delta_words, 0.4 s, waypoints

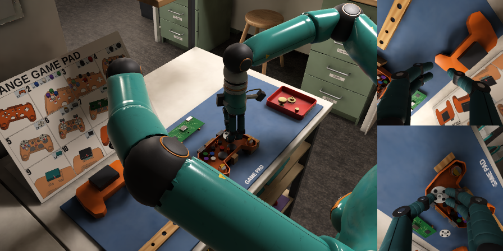R 116 658 725, 0 100 0, 21 0 -98, 19, tips 0 -19 146, 12 18 146, -12 18 147. L -131 619 593, 0 100 0, -100 0 5, 27, tips 0 23 146, 12 -21 147, -12 -22 147. Base. Camera 720, 0 66 75, 100 0 0

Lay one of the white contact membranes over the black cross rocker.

R left 1 down 5 tipaway 0 close 15t500503499i500498499m500496499 L right 0t500500500i500500500m500500500 B500500500
